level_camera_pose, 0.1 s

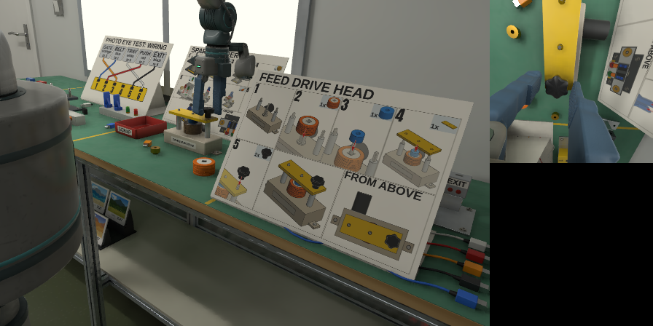R -69 244 1012, 0 100 0, 74 0 67, 50. Base. Camera 364, 2 37 93, 100 -6 0
R483561503500600500574500567050 B500500500

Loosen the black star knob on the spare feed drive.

R484561502500600500592500540050
